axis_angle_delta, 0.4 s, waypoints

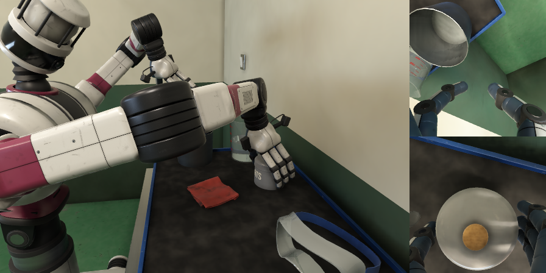R 695 -22 1008, 32 12 -94, 34 -94 0, 109, tips 0 -64 145, 23 62 147, 0 62 147, -23 63 147. L 438 239 1171, 29 24 -93, -71 70 -4, 28, tips 0 24 145, 23 -103 129, 0 -22 146, -23 -102 129. Camera 441 -644 1341, 11 93 -34, 99 -12 -1

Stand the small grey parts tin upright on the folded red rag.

right position: 0.5 0.1 -1.4; rotation: 0.22 -0.96 -0.16 0.1; gripper: 11.0; thumb: 0.0 -0.1 0.1; index: 0.0 0.0 0.0; middle: 0.0 0.0 0.0; ring: 0.0 0.0 0.0
left position: 0.1 0.0 0.0; rotation: 0.10 0.61 -0.79 0.7; gripper: 2.9; thumb: 0.0 0.0 -0.1; index: 0.0 0.0 0.0; middle: 0.0 0.0 0.0; ring: 0.0 0.0 0.0
